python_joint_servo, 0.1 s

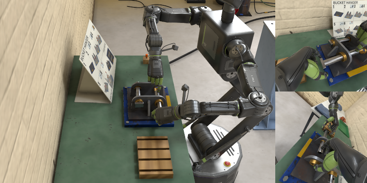R joints 97 6 -91 85 96 -54 2, 442 154 963, -1 -2 -100, 23 97 -2, 41, tips 15 8 124, 15 85 125, 6 44 74, -10 40 66, -22 39 60. L joints 52 75 -49 88 117 -59 -2, 489 349 932, -15 -56 -82, -97 24 1, 38, tips 15 -10 125, 15 -83 125, 6 -43 74, -10 -40 66, -21 -39 59. Torso joints 362. Base. Camera 1008 1538 2072, -25 -75 -61, -96 29 3
right.servo_j([1.689, 0.106, -1.589, 1.477, 1.671, -0.947, 0.037])
right.gripper.move(0.041)
right.move_thumb(0.015, 0.008, 0.124)
right.move_index(0.015, 0.085, 0.125)
right.move_middle(0.006, 0.044, 0.074)
right.move_ring(-0.010, 0.040, 0.066)
right.move_little(-0.022, 0.039, 0.060)
left.servo_j([0.909, 1.304, -0.855, 1.535, 2.037, -1.030, -0.028])
left.gripper.move(0.038)
left.move_thumb(0.015, -0.010, 0.125)
left.move_index(0.015, -0.083, 0.125)
left.move_middle(0.006, -0.043, 0.074)
left.move_ring(-0.010, -0.040, 0.066)
left.move_little(-0.021, -0.039, 0.059)
torso.move(0.362)
base.move(0.000, 0.000, 0.000)

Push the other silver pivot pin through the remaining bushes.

right.servo_j([1.688, 0.104, -1.590, 1.475, 1.672, -0.950, 0.037])
right.move_thumb(0.015, 0.009, 0.123)
right.move_index(0.015, 0.085, 0.126)
right.move_middle(0.006, 0.043, 0.074)
right.move_little(-0.021, 0.039, 0.059)
left.servo_j([0.910, 1.303, -0.854, 1.533, 2.037, -1.031, -0.029])
left.gripper.move(0.032)
left.move_thumb(0.015, -0.014, 0.125)
left.move_index(0.015, -0.078, 0.125)
left.move_ring(-0.010, -0.040, 0.065)
left.move_little(-0.021, -0.039, 0.060)
